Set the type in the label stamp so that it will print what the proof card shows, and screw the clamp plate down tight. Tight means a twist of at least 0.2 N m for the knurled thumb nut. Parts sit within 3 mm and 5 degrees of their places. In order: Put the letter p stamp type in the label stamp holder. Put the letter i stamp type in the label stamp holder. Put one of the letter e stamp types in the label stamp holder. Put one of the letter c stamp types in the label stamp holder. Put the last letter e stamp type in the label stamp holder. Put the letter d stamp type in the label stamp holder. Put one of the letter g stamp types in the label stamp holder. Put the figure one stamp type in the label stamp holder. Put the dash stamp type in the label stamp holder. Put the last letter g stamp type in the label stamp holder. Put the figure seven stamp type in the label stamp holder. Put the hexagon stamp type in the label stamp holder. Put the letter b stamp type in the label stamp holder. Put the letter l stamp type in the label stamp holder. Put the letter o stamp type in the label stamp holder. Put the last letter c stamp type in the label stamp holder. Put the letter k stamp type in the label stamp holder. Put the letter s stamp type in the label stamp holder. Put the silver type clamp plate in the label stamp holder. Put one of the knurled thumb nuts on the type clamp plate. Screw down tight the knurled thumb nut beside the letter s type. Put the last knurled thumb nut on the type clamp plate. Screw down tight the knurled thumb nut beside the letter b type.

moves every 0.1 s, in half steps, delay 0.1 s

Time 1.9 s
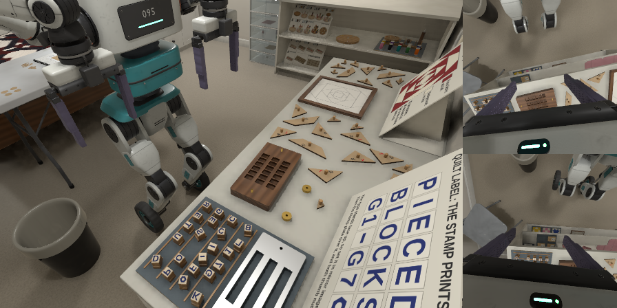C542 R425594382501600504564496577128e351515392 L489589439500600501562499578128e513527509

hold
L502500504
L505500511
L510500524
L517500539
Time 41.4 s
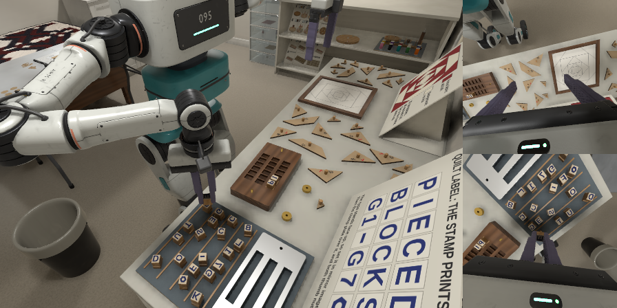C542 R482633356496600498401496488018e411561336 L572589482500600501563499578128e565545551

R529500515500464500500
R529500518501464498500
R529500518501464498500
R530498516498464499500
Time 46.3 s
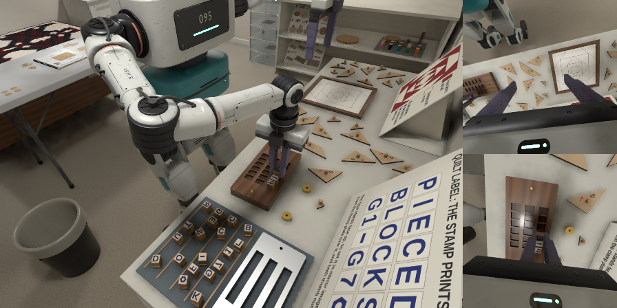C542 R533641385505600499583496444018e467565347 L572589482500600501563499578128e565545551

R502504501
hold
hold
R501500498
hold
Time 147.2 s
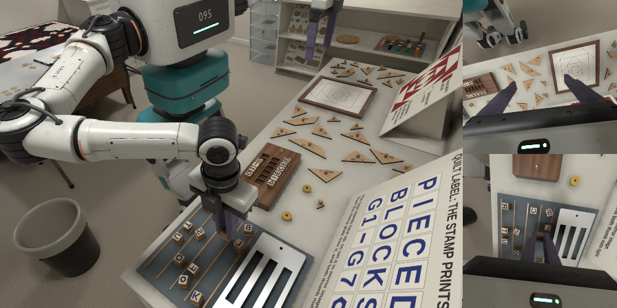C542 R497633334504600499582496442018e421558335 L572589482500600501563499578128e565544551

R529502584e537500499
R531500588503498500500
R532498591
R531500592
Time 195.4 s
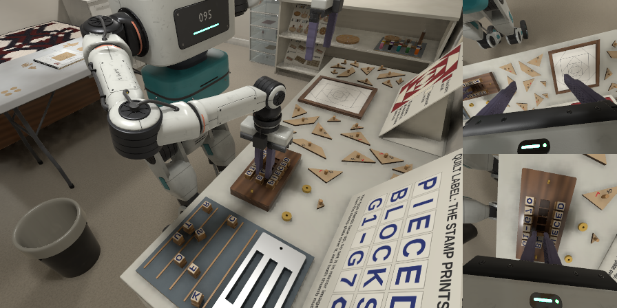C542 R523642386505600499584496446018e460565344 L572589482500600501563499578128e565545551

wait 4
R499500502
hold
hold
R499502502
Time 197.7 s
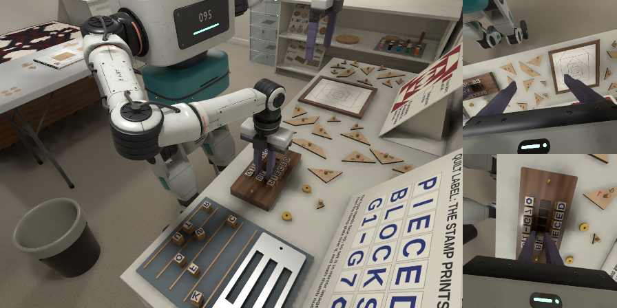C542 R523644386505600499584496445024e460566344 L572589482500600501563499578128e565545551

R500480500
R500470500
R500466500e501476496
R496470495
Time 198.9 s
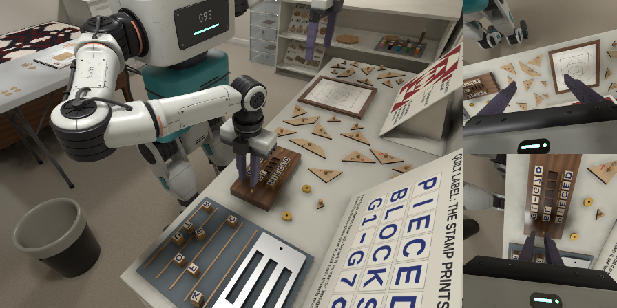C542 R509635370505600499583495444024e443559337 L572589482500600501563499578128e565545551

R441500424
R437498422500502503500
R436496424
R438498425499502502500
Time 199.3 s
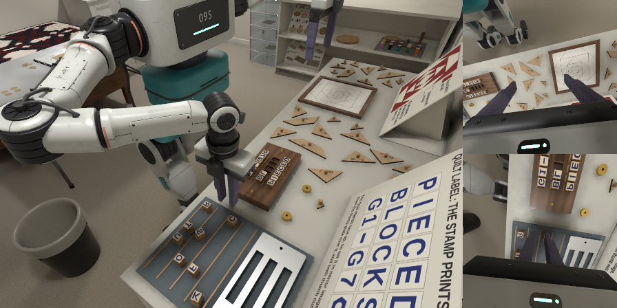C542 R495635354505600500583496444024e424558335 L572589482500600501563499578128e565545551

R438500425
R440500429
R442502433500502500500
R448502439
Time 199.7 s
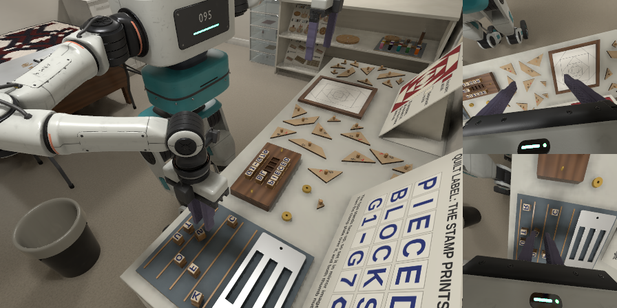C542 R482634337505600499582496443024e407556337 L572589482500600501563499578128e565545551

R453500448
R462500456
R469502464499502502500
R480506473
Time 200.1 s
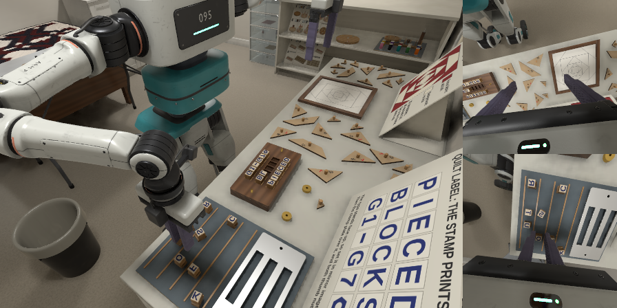C542 R472635326505600500582496442024e398555340 L572589482500600501563499578128e565545551

R487512484
R495520494
R501526498
R503528500
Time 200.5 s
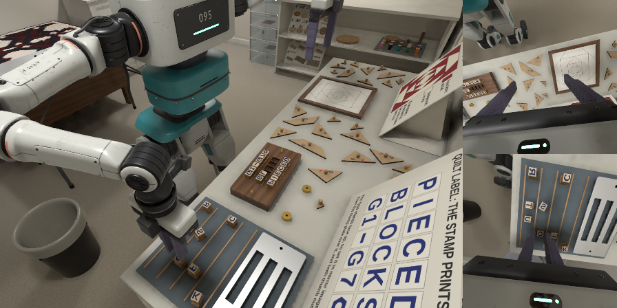C542 R469638323504600499581496442024e396555341 L572589482500600501563499578128e565545551

R502530501
R500528500
R500524500
R499518502
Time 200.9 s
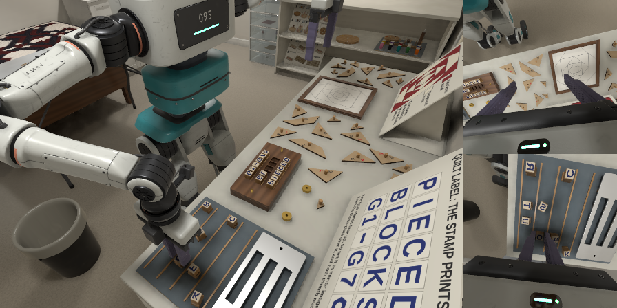C542 R470644323504600499581496442024e397557340 L572589482500600501563499578128e565545551

R500512500
R501506498
hold
hold
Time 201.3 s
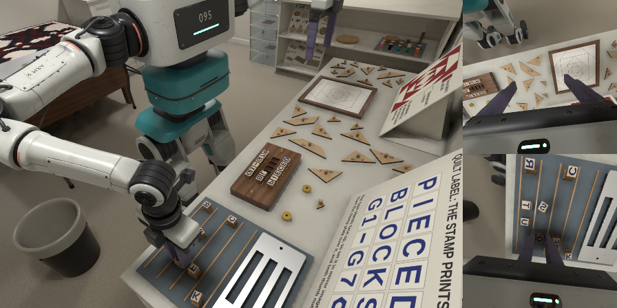C542 R470647323504600499581496442024e398558340 L572589482500600501563499578128e565545551

R500500500500500500486
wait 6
R500500500500500500492
hold
hold
R500486500
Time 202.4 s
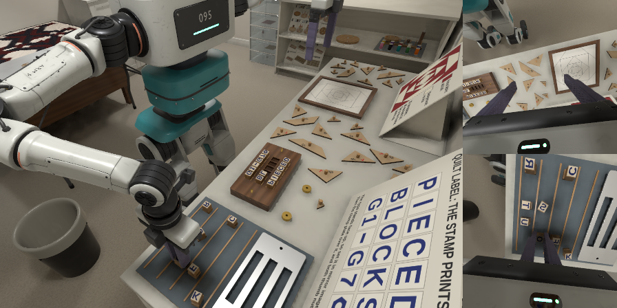C542 R470647323504600499581496442018e398558340 L572589482500600501563499578128e565545551

R499470502
R499454502
R500446500
R502454504
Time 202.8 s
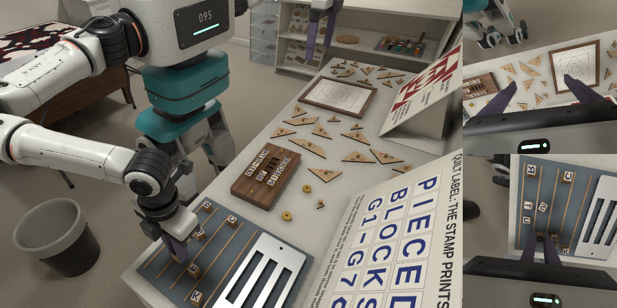C542 R470639323504600499581496442018e396556340 L572589482500600501563499578128e565545551

R508466510
R517482521
R525494530
R533500540500498500500
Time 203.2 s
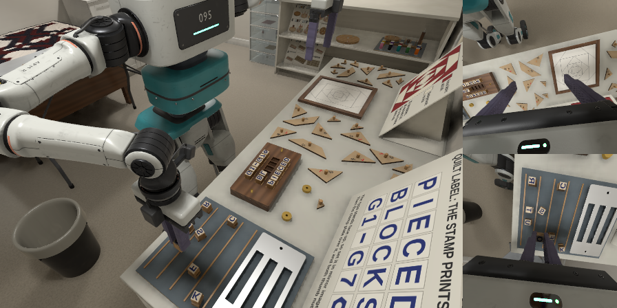C542 R472633327504600499581496442018e397555340 L572589482500600501563499578128e565545551

R538500546
R545500554
R551502560
R557502565501498498500
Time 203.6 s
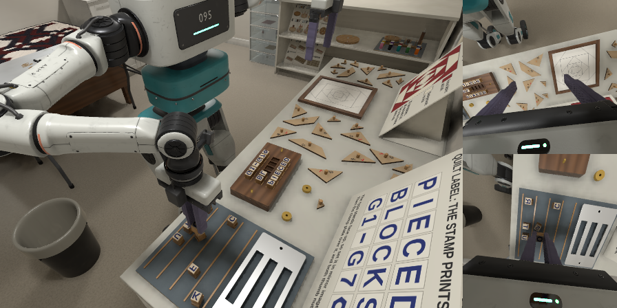C542 R481633338504600499582496442018e404557338 L572589482500600502563499578128e565545551

R558500570
R559498573
R561498574
R562498575500498500500
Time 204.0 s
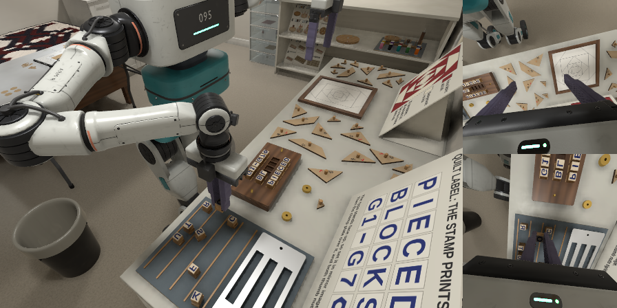C542 R495633353504600499582496443018e418560335 L572589482501600502563498578128e565545551

R561500577e592476501
R561502574
R560500568
R555502565501498498500
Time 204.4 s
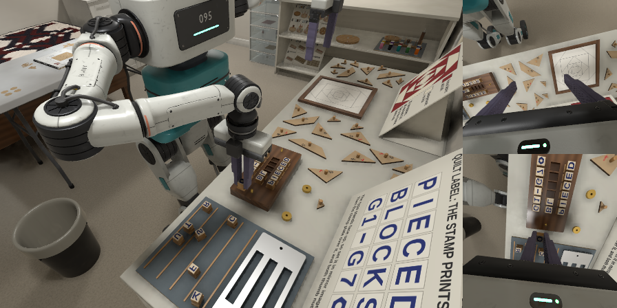C542 R508633370504600499583496444018e439558336 L572589482500600502563499578128e565545551

R551502560
R547502555
R542502549
R535500541501498498500
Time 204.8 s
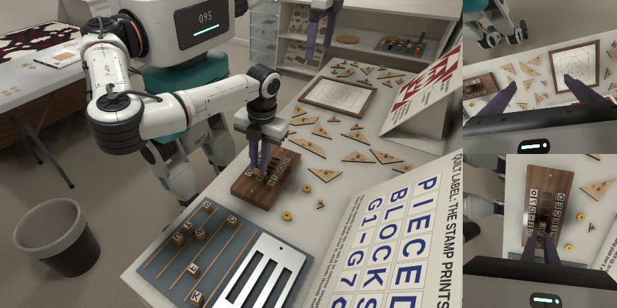C542 R520633383504600499583496445018e455560340 L572589482501600502563498578128e565545551

R529500535
R519502525
R511506515
R505512506
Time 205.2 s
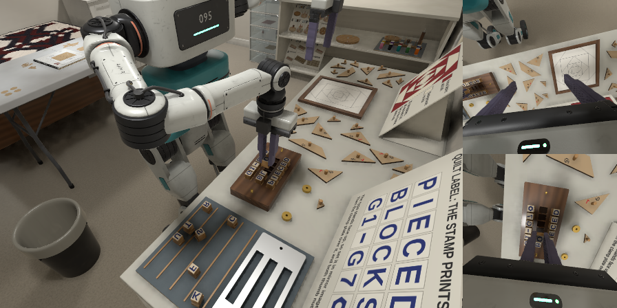C542 R525634390505600499584496445018e464560345 L572589482500600501563499578128e565545551

R503516502
R502518501
R500520500
R498520499
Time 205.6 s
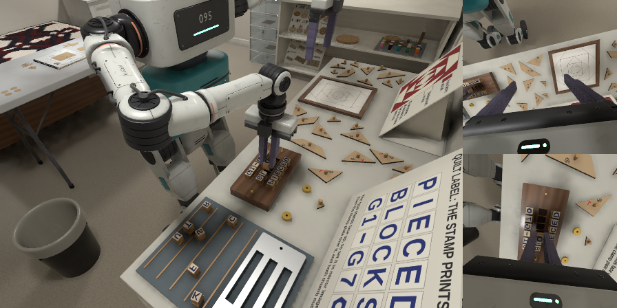C542 R526638391505600499584496445018e465563346 L572589482500600501563499578128e565545551

R498518499
R500514497
R501508498
R500504500
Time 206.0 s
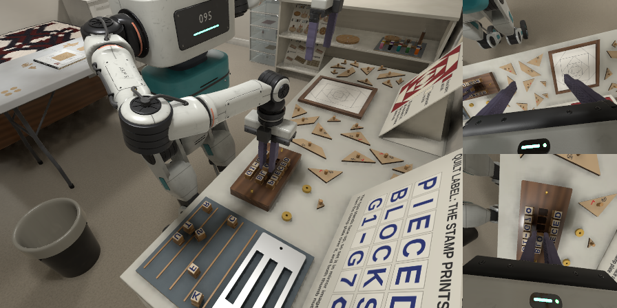C542 R526641390505600499584496445018e464564346 L572589482500600501563499578128e565545551

hold
hold
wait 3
R498504499
R498508499
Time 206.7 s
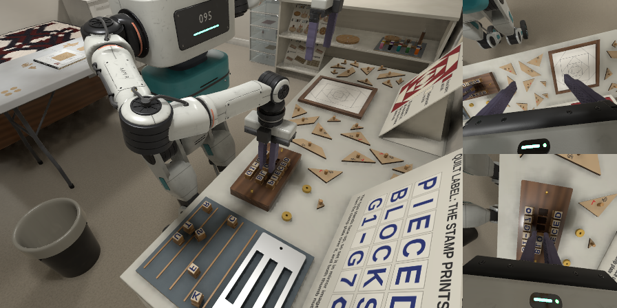C542 R526641390505600499584496445018e464564346 L572589482500600501563499578128e565545551

hold
hold
R500506500
R500510500
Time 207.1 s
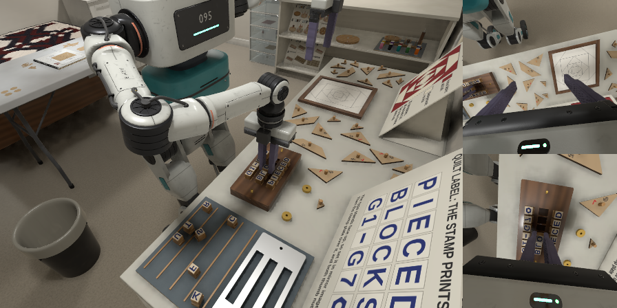C542 R525642390505600500584496445018e464565346 L572589482500600501563499578128e565545551

R500508500
R502506501
hold
hold
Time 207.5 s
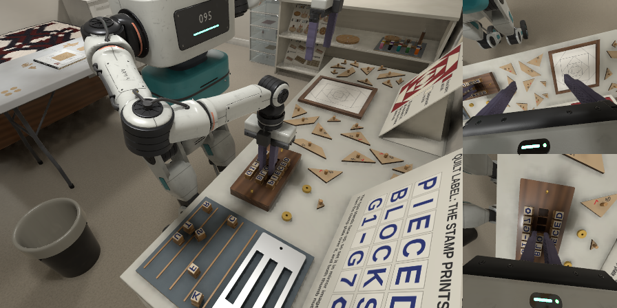C542 R525644390505600499584496445018e464566346 L572589482500600501563499578128e565545551

R500502500500500500500
hold
R500502500500500500515
R500502500500500500506
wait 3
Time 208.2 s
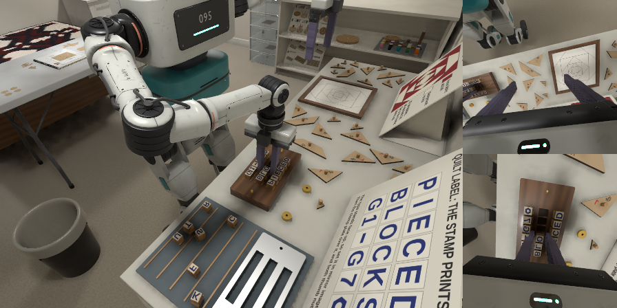C542 R525644390504600499584496445031e465566346 L572589482500600501563499578128e565545551

hold
hold
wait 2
R500490500
R500480500
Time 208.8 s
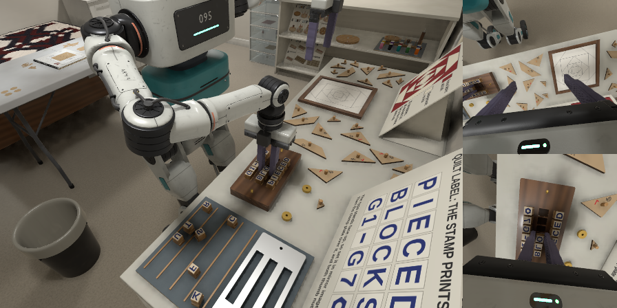C542 R525644390504600499584496445024e465566346 L572589482500600501563499578128e565545551

R501470498
R500466497
R496470492
R488478482
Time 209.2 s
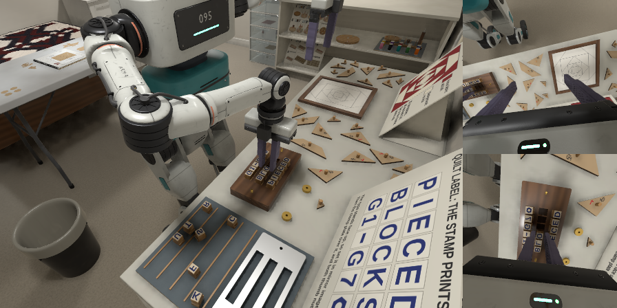C542 R525638390505600499584496445024e464563345 L572589482500600501563499578128e565545551

R478488465
R469496449500502500500
R463500438e442488474
R459500430500502500500
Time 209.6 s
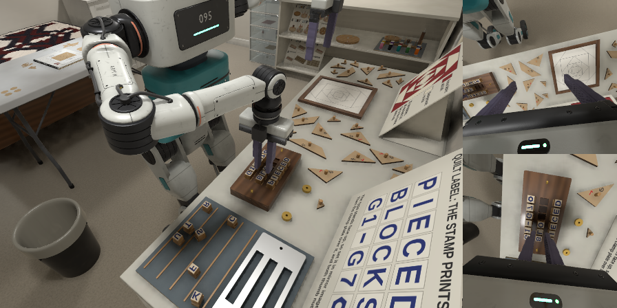C542 R521635383505600499583496445024e457561341 L572589482500600501563499578128e565545551

R453500424
R450502421499502502500
R452500425
R458500431500502500500
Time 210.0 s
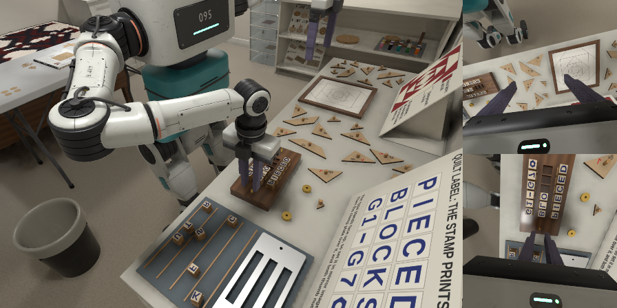C542 R511635366505600499582495443024e441559336 L572589482500600501563499578128e565545551

R463500438
R467502445499502502500
R476506461
R484510474
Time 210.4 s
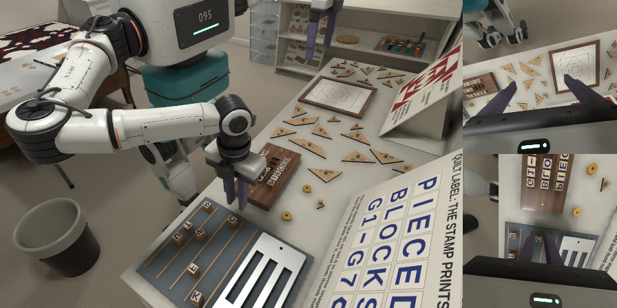C542 R502635352505600499582495442024e428558335 L572589482500600501563499578128e565545551

R492518487
R498524496
R500528500
R500530500
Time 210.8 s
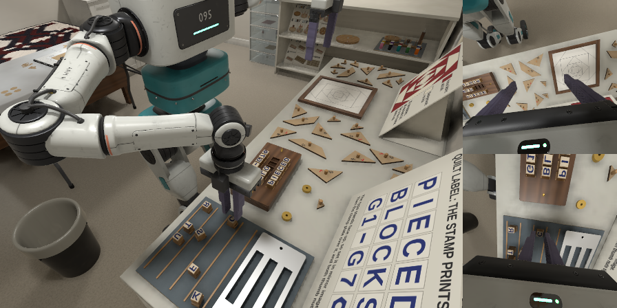C542 R500639349504600499581496442024e426559335 L572589482500600501563499578128e565545551

R500528503
R499526502
R500520500
R500514500
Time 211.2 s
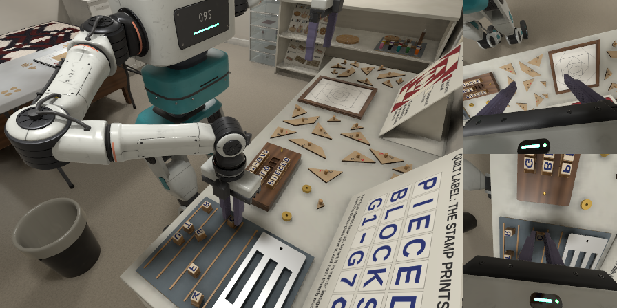C542 R500645349504600499581496442024e426562335 L572589482500600501563499578128e565544551

hold
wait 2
R500500500500500500486
hold
hold
